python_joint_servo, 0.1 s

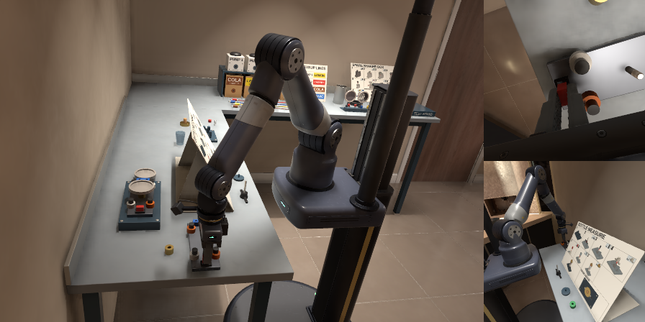R joints -35 52 90 0 38 35, 432 258 39, 0 0 -100, 0 -100 0, 11. Torso joints 593. Base. Camera 554 989 676, -22 -88 -43, -98 19 11
arm.servo_j([-0.605, 0.908, 1.573, 0.000, 0.658, 0.608])
arm.gripper.move(0.011)
torso.move(0.593)
base.move(0.000, 0.000, 0.000)

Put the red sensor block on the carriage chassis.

arm.servo_j([-0.605, 0.912, 1.571, 0.000, 0.656, 0.608])
arm.gripper.move(0.000)
